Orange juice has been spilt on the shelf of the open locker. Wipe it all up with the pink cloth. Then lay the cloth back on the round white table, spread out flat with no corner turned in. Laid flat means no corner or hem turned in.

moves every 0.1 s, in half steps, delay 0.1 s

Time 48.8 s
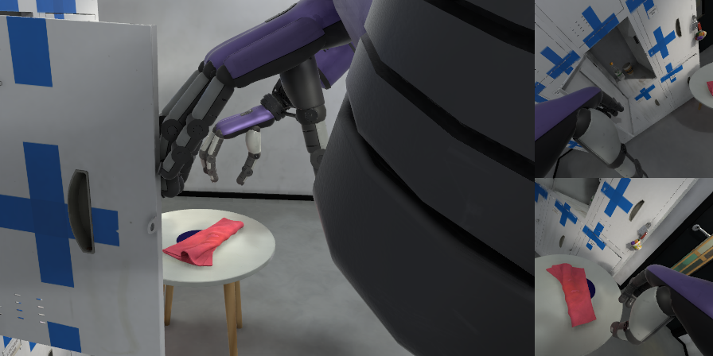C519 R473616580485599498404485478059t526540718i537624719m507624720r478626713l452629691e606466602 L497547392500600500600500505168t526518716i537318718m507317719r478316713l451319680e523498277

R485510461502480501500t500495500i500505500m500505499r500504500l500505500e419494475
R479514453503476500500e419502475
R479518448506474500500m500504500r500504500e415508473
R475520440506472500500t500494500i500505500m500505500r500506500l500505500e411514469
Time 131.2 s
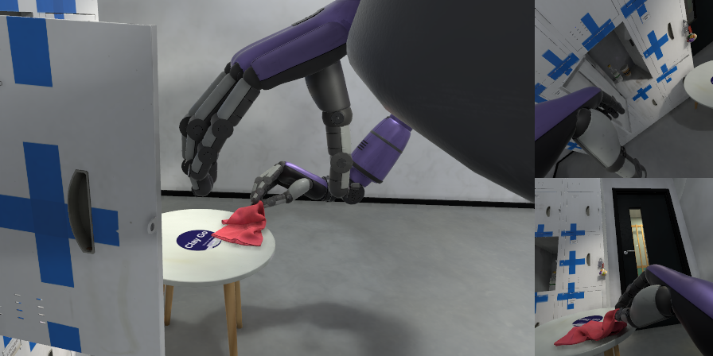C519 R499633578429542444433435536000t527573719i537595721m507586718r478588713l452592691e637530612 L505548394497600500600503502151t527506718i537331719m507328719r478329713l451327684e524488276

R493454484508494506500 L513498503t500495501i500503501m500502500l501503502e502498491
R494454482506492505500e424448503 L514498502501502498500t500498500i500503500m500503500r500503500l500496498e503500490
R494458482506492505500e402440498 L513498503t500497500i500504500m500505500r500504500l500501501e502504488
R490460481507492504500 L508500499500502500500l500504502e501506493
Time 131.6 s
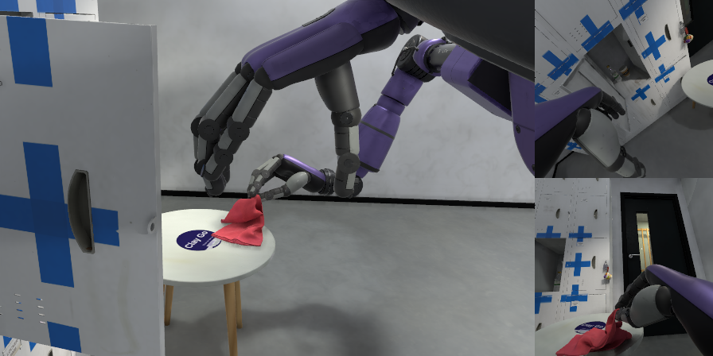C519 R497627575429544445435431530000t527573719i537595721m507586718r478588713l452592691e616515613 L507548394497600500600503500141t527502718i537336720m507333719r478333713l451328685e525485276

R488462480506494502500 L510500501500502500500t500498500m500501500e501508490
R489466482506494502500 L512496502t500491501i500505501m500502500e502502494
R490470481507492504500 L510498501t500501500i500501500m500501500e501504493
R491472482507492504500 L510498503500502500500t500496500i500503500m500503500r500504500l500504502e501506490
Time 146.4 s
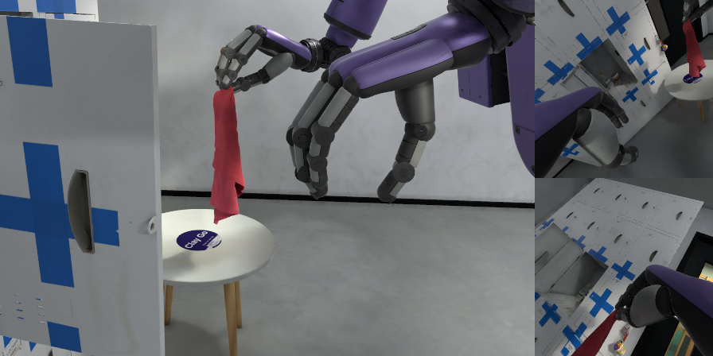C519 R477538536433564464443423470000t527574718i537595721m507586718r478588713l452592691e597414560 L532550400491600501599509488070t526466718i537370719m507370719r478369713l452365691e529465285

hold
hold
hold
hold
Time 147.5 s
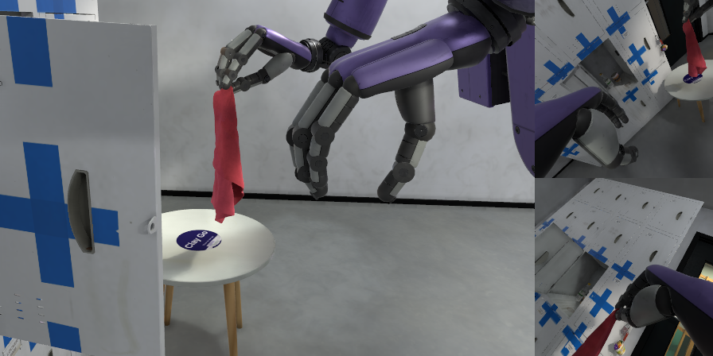C519 R477538536433564464443424470000t527574718i537595721m507586718r478588713l452592691e598415561 L532550400492600501599509488070t526466718i537370719m507370719r478369713l452365691e529465285

Re521528544
Re525530545
Re525532545
Re525534545
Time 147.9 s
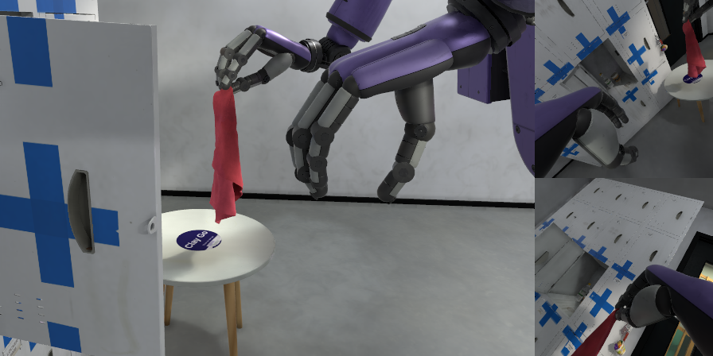C519 R477538536433565464443424470000t527574718i537595721m507586718r478588713l452592691e608418569 L532550400492600501599508488070t526466718i537370719m507370719r478369713l452365691e529465285

R504496501e524536546
Re522538545
Re522540545
Re521542544
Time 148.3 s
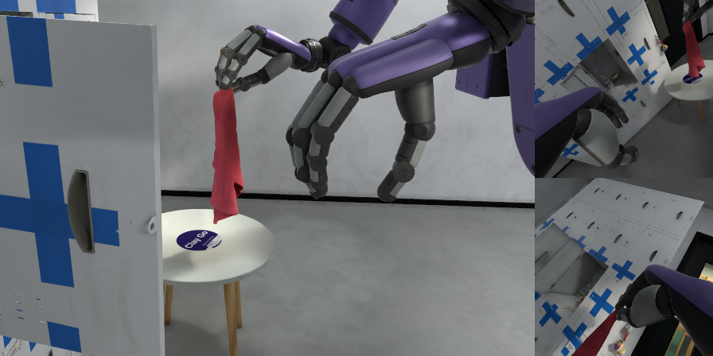C519 R477538536433565464443424470000t527574718i537595721m507586718r478588713l452592691e617424577 L532550400492600501599508488070t526466718i537370719m507370719r478369713l452365691e529465284

Re519544542
Re519546542
Re519548542
Re518550541
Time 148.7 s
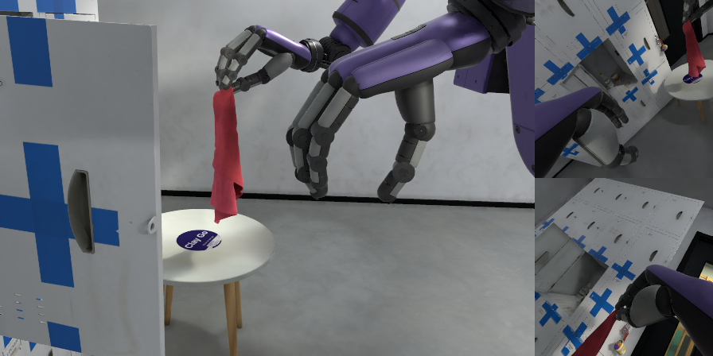C519 R477538536433565464443424470000t527574718i537595721m507586718r478588713l452592691e626431584 L532550400492600501599508488070t526466718i537370719m507370719r478369713l452365691e529465284

Re515550541
Re513552540
Re513554540
Re513556537
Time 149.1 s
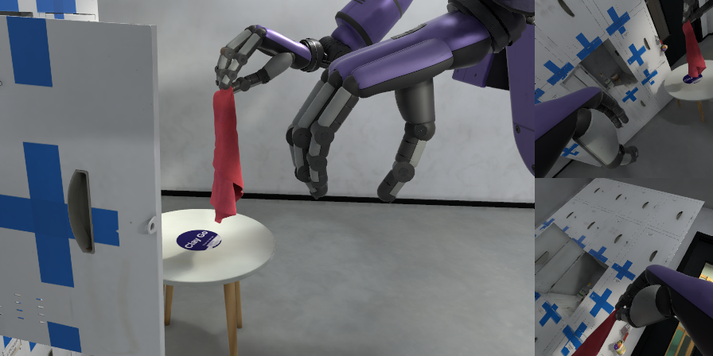C519 R477538536433565464443424470000t527574718i537595721m507586718r478588713l452592691e633438591 L532550400492600501599508488070t526466718i537370719m507370719r478369713l452365691e529465284

Re511556536
Re509556536
Re507558535
Re506558534
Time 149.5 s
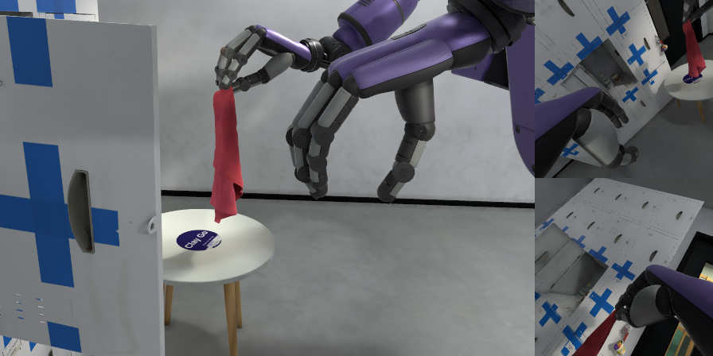C519 R477538536433565464443424470000t527574718i537595721m507586718r478588713l452592691e639446596 L532549400492600501599509488070t526466718i537370719m507370719r478369713l452365691e529465284

Re504558532
R503496500e504560532
Re502560528
Re501558527
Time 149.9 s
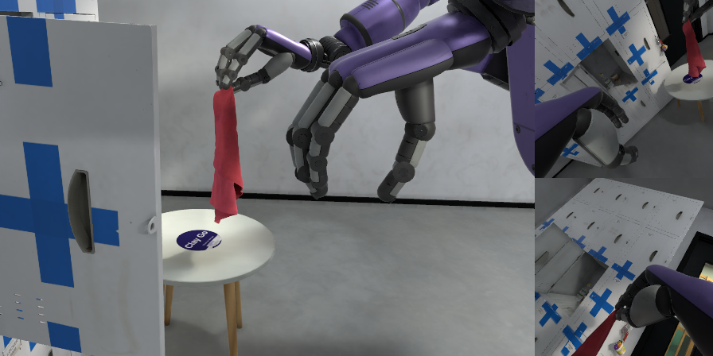C519 R477538537433564464443424470000t527574718i537595721m507586718r478588713l452592691e644455600 L532550400492600501599509488070t526466718i537370719m507370719r478369713l452365691e529465284

Re498558527
Re498558527
Re495556525
Re493556523
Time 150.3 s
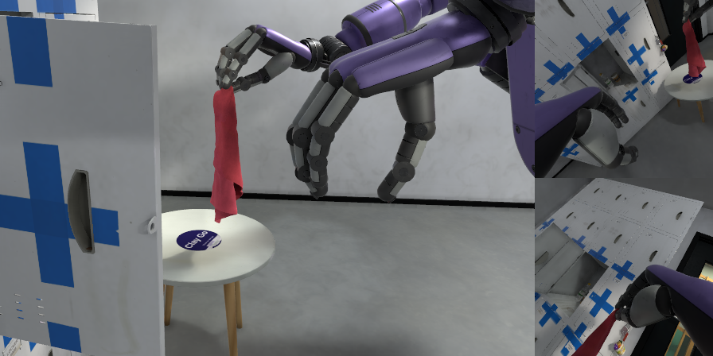C519 R477538537433565464443424470000t527574718i537595721m507586718r478588713l452592691e649462603 L532550400492600501599509488070t526466718i537370719m507370719r478369713l452365691e529465285

Re493556523
Re490554521
Re489552519
Re489552519
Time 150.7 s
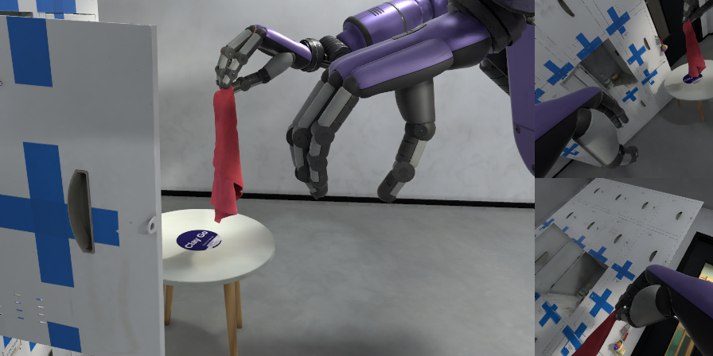C519 R477538536433564464443424470000t527574718i537595721m507586718r478588713l452592691e652470605 L532550400492600501599508488070t526466718i537370719m507370719r478369713l452365691e529465285

Re487550518
Re486548517
Re487548515
Re487546515
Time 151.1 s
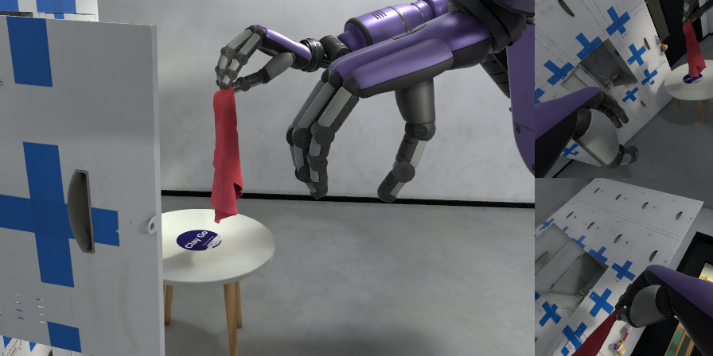C519 R477538536433565464443424470000t527574718i537595721m507586718r478588713l452592691e654476607 L532550400492600501599508488070t526466718i537370719m507370719r478369713l452365691e529465285

Re483544514
Re483540514
Re481540513
Re480538512
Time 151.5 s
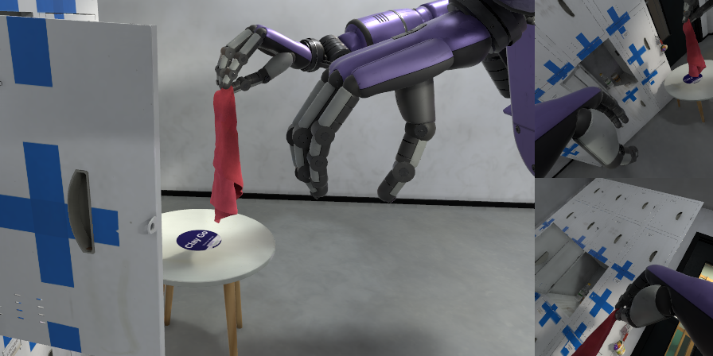C519 R477538536433565464443424470000t527574718i537595721m507586718r478588713l452592691e656482608 L532550400492600501599509488070t526466718i537370719m507370719r478369713l452365691e529465285

Re480538512
hold
Re478534510
hold
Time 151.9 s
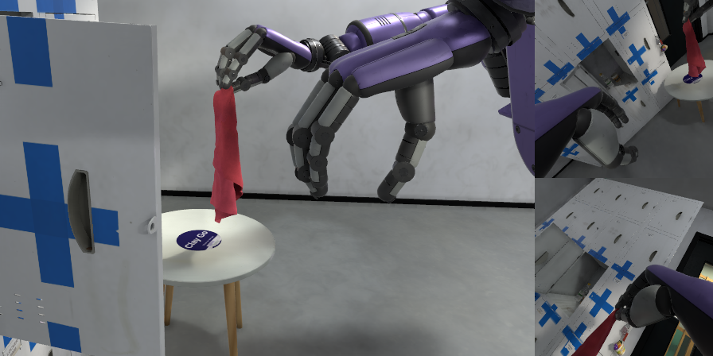C519 R477538537433565464443424470000t527574718i537595721m507586718r478588713l452592691e657487609 L532550400492600501599509488070t526466718i537370719m507370719r478369713l452365691e529465285

Re478536510
hold
Re477532509
hold
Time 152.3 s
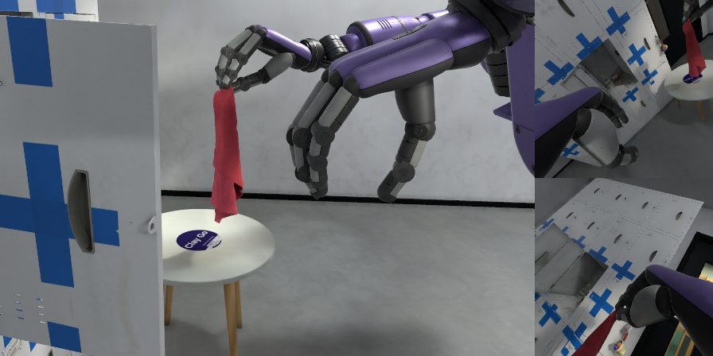C519 R477538536433565464443424470000t527574718i537595721m507586718r478588713l452592691e658491610 L532550400491600501599509488070t526466718i537370719m507370719r478369713l452365691e529465285

Re477532509
hold
Re475526508
hold
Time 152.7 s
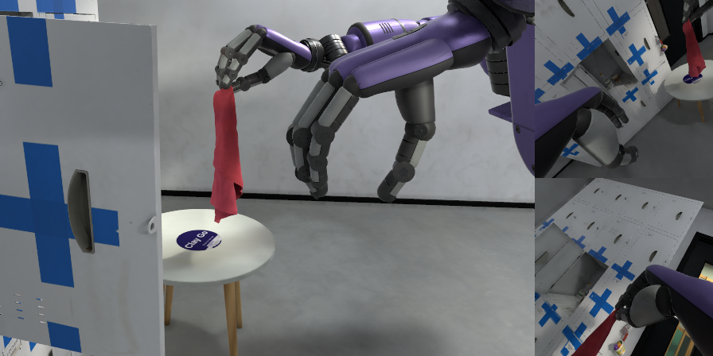C519 R477538536433564464443424470000t527574718i537595721m507586718r478588713l452592691e659495610 L532550400491600501599509488070t526466718i537370719m507370719r478369713l452365691e529465285

Re475526508
hold
hold
Re478522507
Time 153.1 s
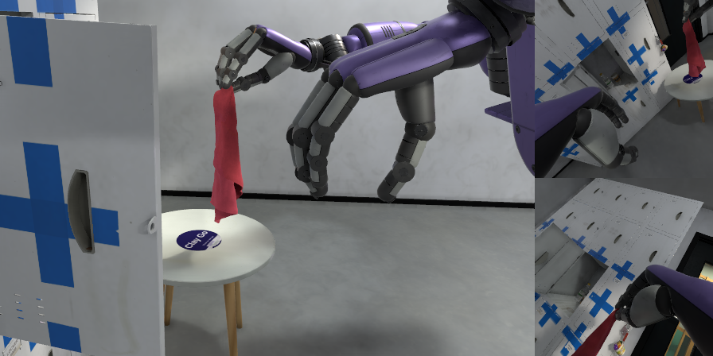C519 R477538536433564464443424470000t527574718i537595721m507586718r478588713l452592691e659497610 L532550400491600501599509488070t526466718i537370719m507370719r478369713l452365691e529465285

hold
hold
Re478518507
hold
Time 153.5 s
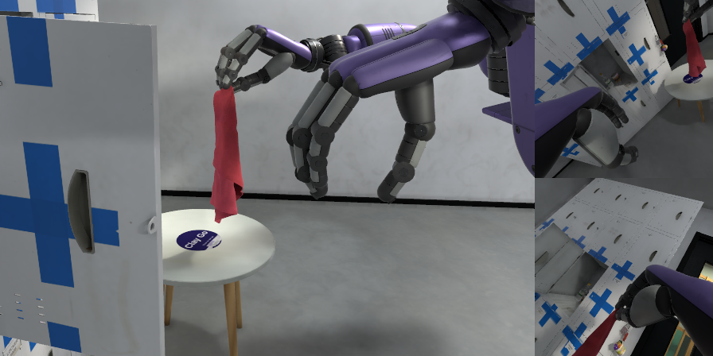C519 R477538536433565464443424470000t527574718i537595721m507586718r478588713l452592691e660501611 L532550400491600501599509488070t526466718i537370719m507370719r478369713l452365691e529465285

R498496499498510496500
R498496493496522489500
R499496489494528485500e478544507
R501496490493530484500e465542507
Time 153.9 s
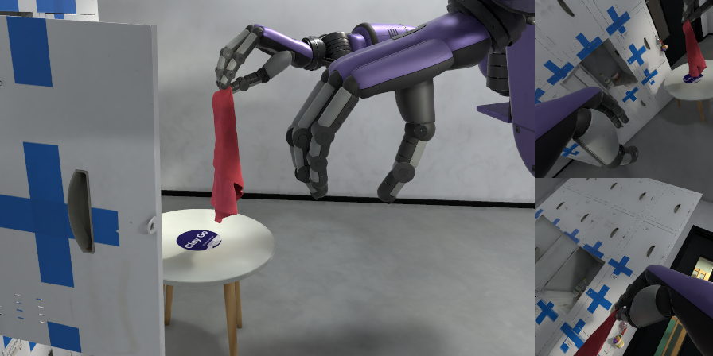C519 R477538536434569471433428481000t527574718i537595721m507586719r478588713l452592691e660507611 L532550400492600501599509488070t526466718i537370719m507370719r478369713l452365691e529465285

R498494490494532485500i498480492
R498492490496530483500
R495494490496530483500
R495496490496530483500
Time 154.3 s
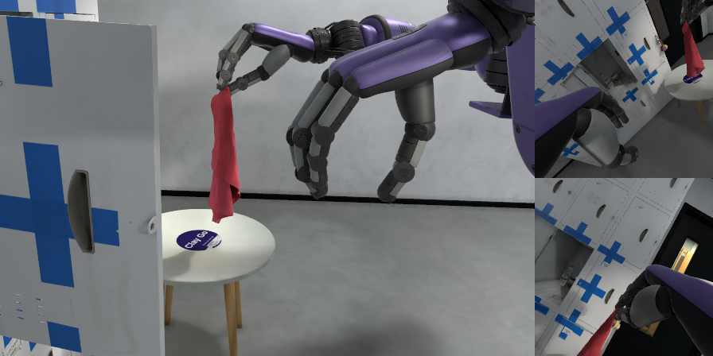C519 R476538535438577483422437502000t527574718i537595721m507586719r478588713l452592691e653511612 L532550400491600501599509488070t526466718i537370719m507370719r478369713l452365691e529465285

R495498490496530483500
R493496489496530483500
R493496489497528482500
R493498489497528479500
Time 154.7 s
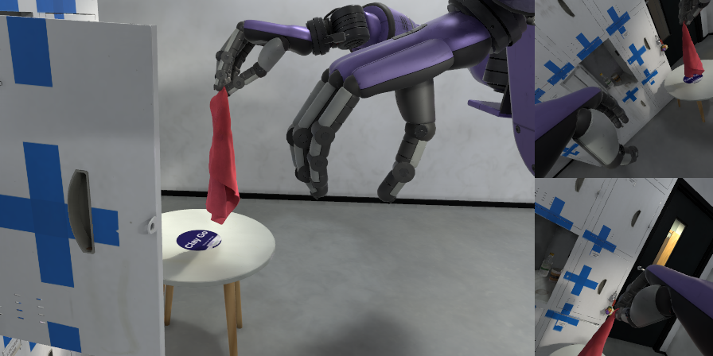C519 R475538534445583493418448525000t527574718i537595721m507586719r478588713l452592691e636510614 L532550400491600501599509488070t526466718i537370719m507370719r478369713l452365691e529465285

R492498491497530479500
R492496491498530480500
R492496491497530479500
R492498491497530479500
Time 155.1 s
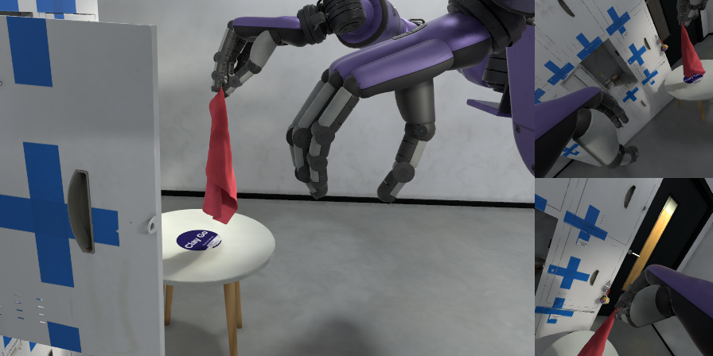C519 R474539533456590499420461546000t526574718i537595721m507586719r478588713l452592691e612507612 L532550400491600501599509488070t526466718i537370719m507370719r478369713l452365691e529465285

R491500489498530477500
R491500489498532477500e359466459
R491498492498532477500
R492494494497530479500
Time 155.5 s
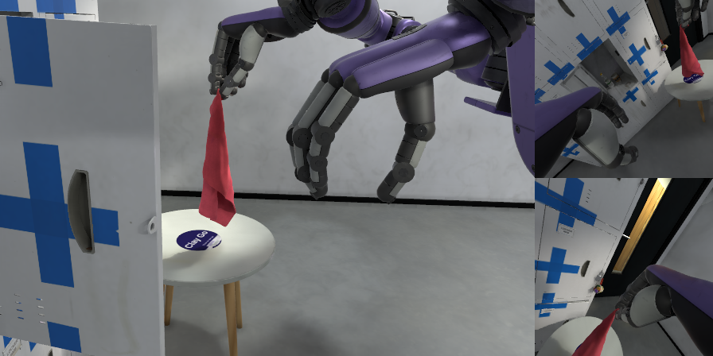C519 R473539532469595504429474566000t526575718i537595721m507586719r478588713l452592691e589502605 L532550400491600501599509488070t526466718i537370719m507370719r478369713l452365691e529465285

R491498492497530479500
R491500492497530479500
R492500491498528480500e408470448
R495500493499524483500e428458455
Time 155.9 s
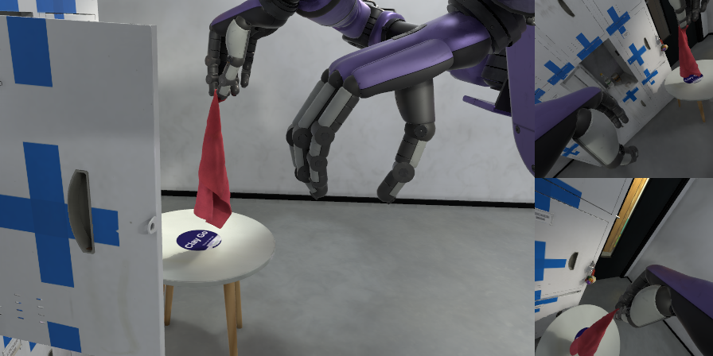C519 R472540530484599504443487581000t526575718i537595721m507586719r478588713l452592691e572496597 L532550400491600501599509488070t526466718i537370719m507370719r478369713l452365691e529465285

R495498496499522486500e447442458 Le497516485
R497502495498524487500e454430456
R497504495496526489500e458428454
R500508494498526490500e458440454
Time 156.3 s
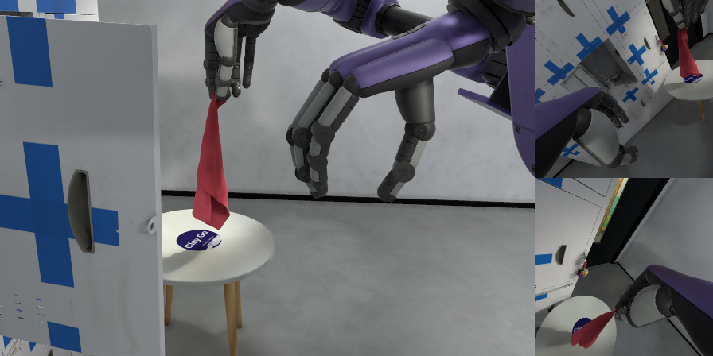C519 R471541529495600503459495591000t526575718i537595721m507586718r478588713l452592691e565482590 L532550400492600501599508488070t526466718i537370719m507370719r478369713l452365691e529465285

R502510494498526493500e460456458
R506516492498526496500e461464459
R506520492498524496500e466474466
R506522492498522499500e466480466
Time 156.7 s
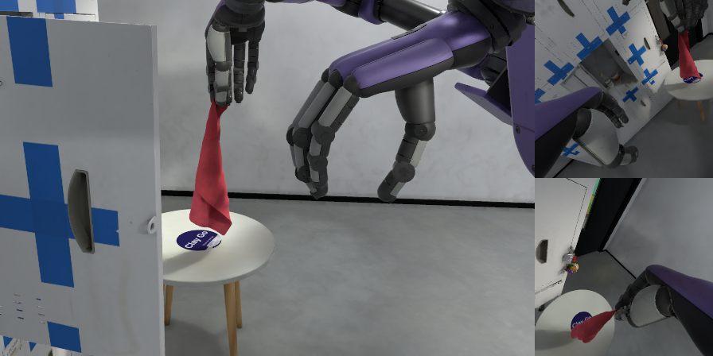C519 R472545528499600502479498598000t526575718i537595721m507585718r478588713l452592691e561474584 L532550400491600501599509488070t526466718i537370719m507370719r478369713l452365691e529465285

R506520492498522499500e466482466
R508520491498522499500e465490467
R508520491497522497500e465492467
R507514495500514497500
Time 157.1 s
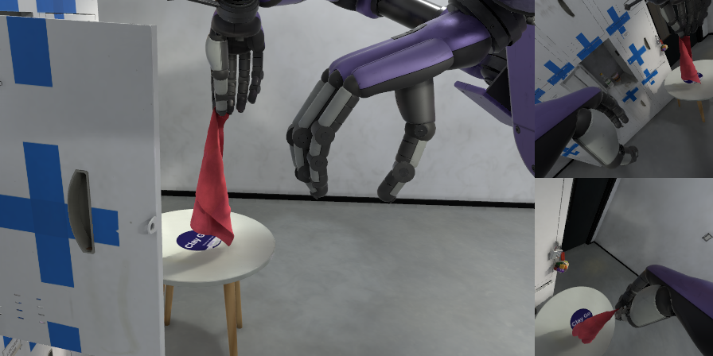C519 R473551526499600500497500600000t526575718i537595721m507585718r478588713l452592691e557471579 L532550400491600501599509488070t526466718i537370719m507370719r478369713l452365691e529465285

hold
hold
hold
hold
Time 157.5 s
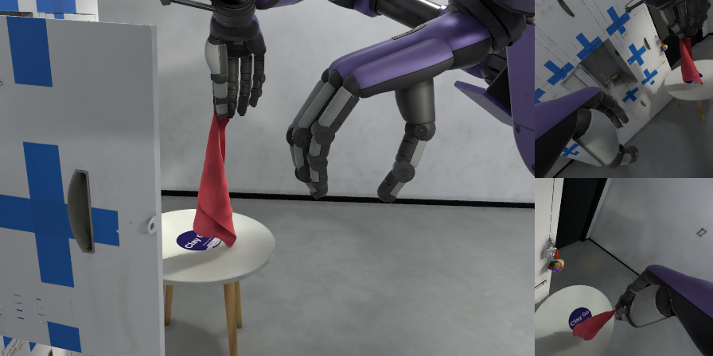C519 R473551526500600501498499600000t526575718i537595721m507585718r478588713l452592691e556470579 L532550400491600501599509488070t526466718i537370719m507370719r478369713l452365691e529465285

hold
hold
R501496498
hold
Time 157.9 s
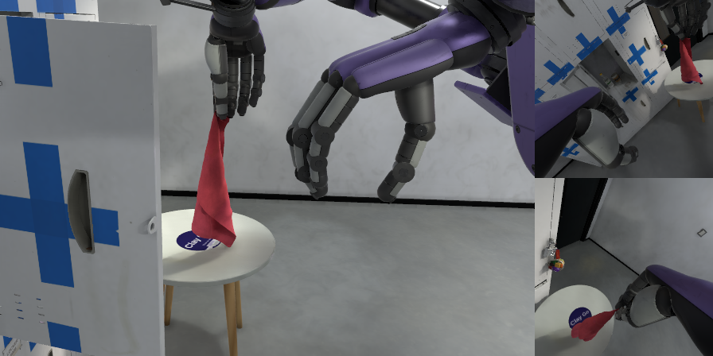C519 R473551526500600501498499600000t526575718i537595721m507585718r478588713l452592691e556470579 L532550400492600501599509488070t526466718i537370719m507370719r478369713l452365691e529465285

hold
hold
hold
hold
hold
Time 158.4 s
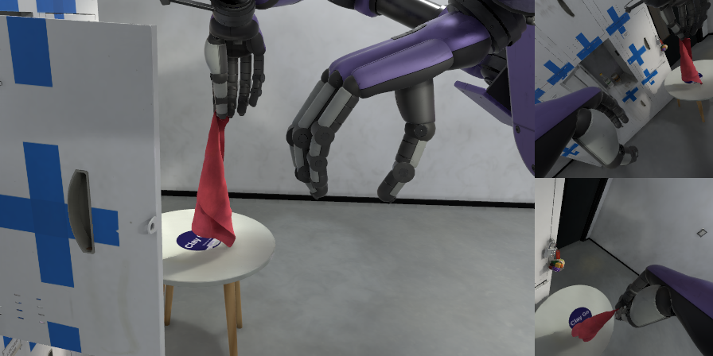C519 R473551526500600501498499600000t526575718i537595721m507585718r478588713l452592691e556470578 L532550400491600501599509488070t526466718i537370719m507370719r478369713l452365691e529465285

hold
hold
hold
hold
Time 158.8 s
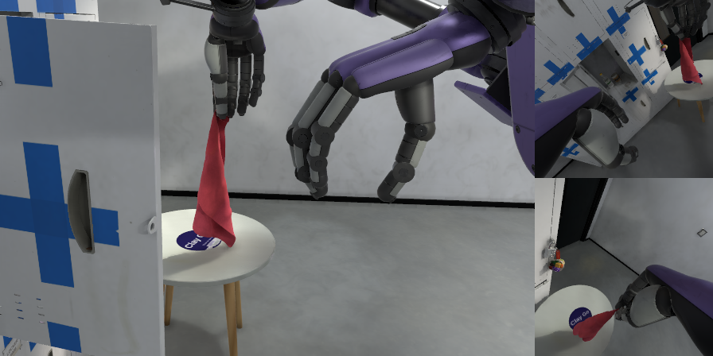C519 R473551526500600501498499600000t526575718i537595721m507585718r478588713l452592691e556470578 L532550400491600501599509488070t526466718i537370719m507370719r478369713l452365691e529465285

hold
hold
hold
hold
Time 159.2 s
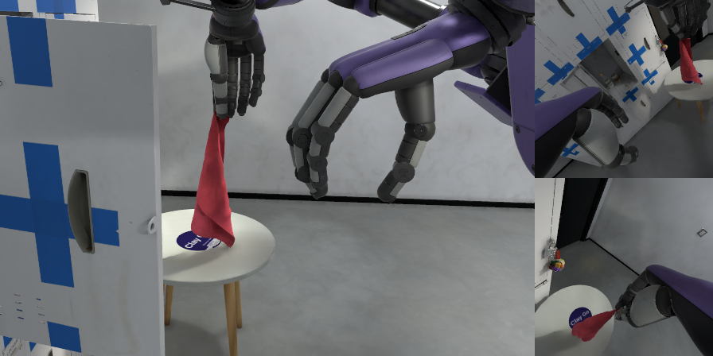C519 R473551526500600501498499600000t526575718i537595721m507585718r478588713l452592691e556470578 L532550400491600501599509488070t526466718i537370719m507370719r478369713l452365691e529465285

hold
hold
hold
hold
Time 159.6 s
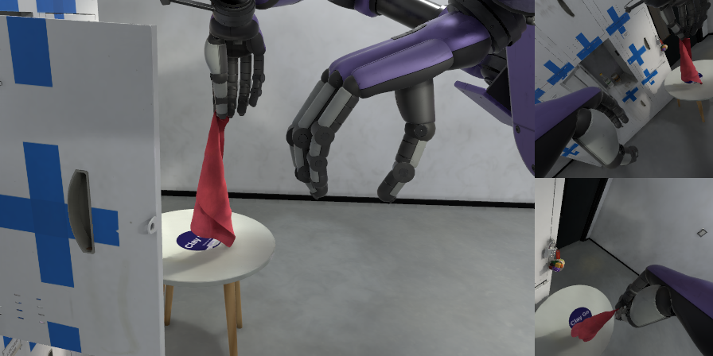C519 R473551526500600501498499600000t526575718i537595721m507585718r478588713l452592691e556470578 L532550400491600501599509488070t526466718i537370719m507370719r478369713l452365691e529465285

hold
hold
hold
hold
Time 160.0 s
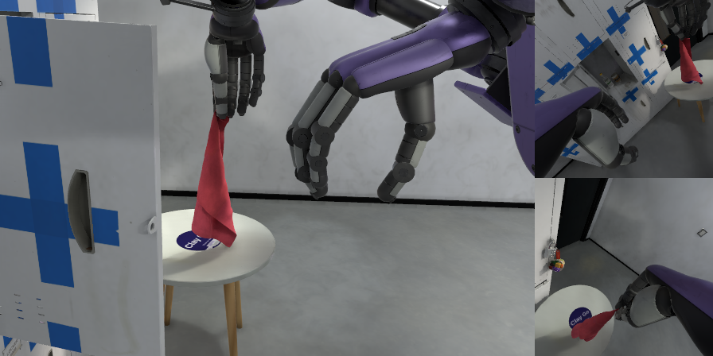C519 R473551526500600501498499600000t526575718i537595721m507585718r478588713l452592691e556470578 L532550400491600501599509488070t526466718i537370719m507370719r478369713l452365691e529465285

hold
hold
hold
hold
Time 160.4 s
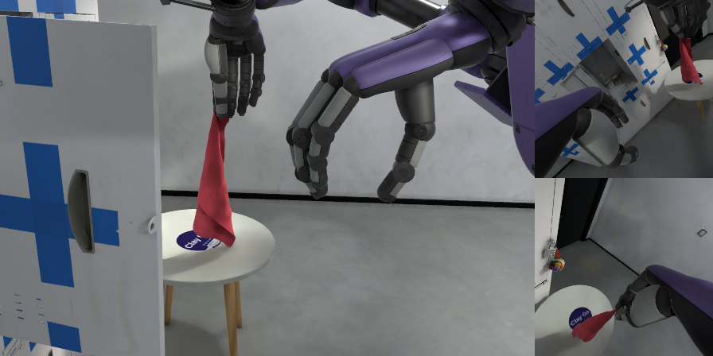C519 R473551526500600501498499600000t526575718i537595721m507585718r478588713l452592691e556470578 L532550400491600501599509488070t526466718i537370719m507370719r478369713l452365691e529465285

hold
hold
hold
hold
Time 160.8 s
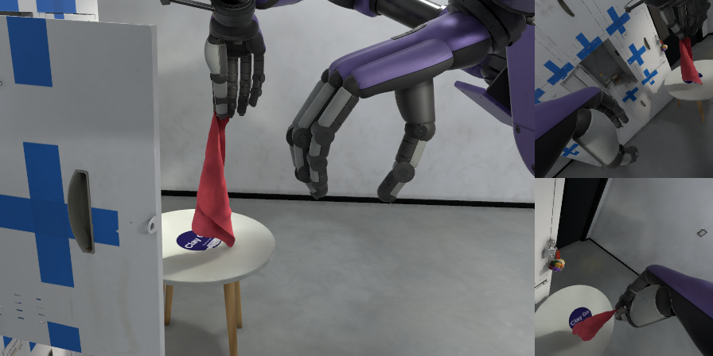C519 R473551526500600501498499600000t526575718i537595721m507585718r478588713l452592691e556470578 L532550400491600501599509488070t526466718i537370719m507370719r478369713l452365691e529465285

hold
hold
hold
hold
